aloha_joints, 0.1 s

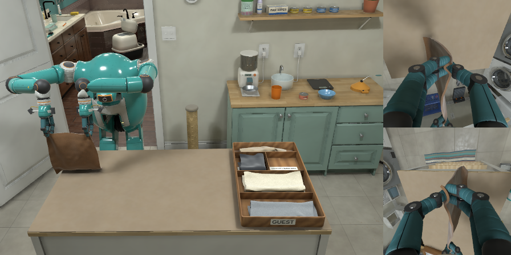R joints 90 62 -58 99 82 -92 -125, 545 -204 1040, 28 0 -96, -96 -1 -28, 0, tips 0 -5 142, 12 5 144, -12 6 144. L joints 104 32 -66 82 -100 94 71, 543 -6 1041, 27 0 -96, 96 0 27, 0, tips 0 6 146, 12 -3 146, -12 -4 147. Torso joints 469. Base. Camera 2015 549 1878, -87 -3 -48, -2 100 -3
[1.816, 0.562, -1.159, 1.429, -1.749, 1.635, 1.238, 0.00, 0.000, 0.006, 0.146, 0.012, -0.003, 0.146, -0.012, -0.004, 0.147, 1.578, 1.085, -1.011, 1.729, 1.430, -1.614, -2.173, 0.00, 0.000, -0.005, 0.142, 0.012, 0.005, 0.144, -0.012, 0.006, 0.144, 0.469, 0.000, 0.000, 0.000]

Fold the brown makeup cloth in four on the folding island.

[1.800, 0.539, -1.181, 1.363, -1.786, 1.591, 1.196, 0.00, 0.000, -0.020, 0.130, 0.012, 0.016, 0.136, -0.012, 0.016, 0.136, 1.562, 1.052, -1.027, 1.666, 1.386, -1.576, -2.210, 0.00, 0.000, 0.011, 0.133, 0.012, -0.007, 0.138, -0.012, -0.007, 0.138, 0.469, 0.000, 0.000, 0.000]
